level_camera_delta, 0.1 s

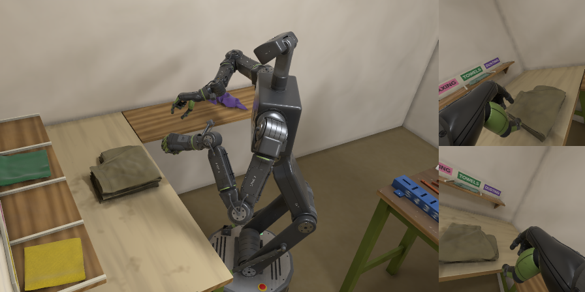R -97 1030 1649, -43 87 -25, -90 -43 5, 21, tips 15 21 124, 15 72 125, 7 44 74, -10 40 66, -22 39 59. L -110 1031 1368, -39 87 30, 90 43 -6, 21, tips 15 -22 124, 15 -72 125, 6 -44 74, -10 -40 66, -22 -39 59. Base. Camera 1272, 6 59 81, 100 -9 0

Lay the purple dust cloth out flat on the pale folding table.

R500500500500500500500t500500500i500500500m500500500r500500500l500500500 L500500500500500500501t500500500i500500500m500500500r500500499l500500500 B501479443
